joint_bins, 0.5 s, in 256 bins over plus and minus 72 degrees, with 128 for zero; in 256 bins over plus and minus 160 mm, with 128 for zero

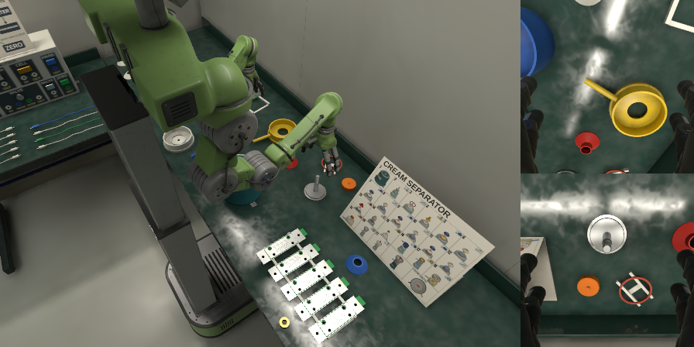R joints -5 -22 70 67 115 154 30, 457 -163 990, 0 0 -100, 0 100 0, 126, tips 18 -74 147, 18 74 147, -18 74 147, -18 -74 147. L joints 15 -18 58 79 105 165 -70, 438 291 984, 0 0 -100, 94 34 0, 126, tips 18 74 147, 18 -74 147, -18 -74 147, -18 74 147. Torso joints 802. Base. Camera -177 -747 1919, 34 54 -77, 83 -56 -2

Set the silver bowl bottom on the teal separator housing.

128 132 118 132 133 122 133 227 128 137 128 128 119 128 128 119 128 128 137 128 128 128 128 128 128 128 128 255 128 128 128 128 128 128 128 128 128 128 128 128 128 128 128 128
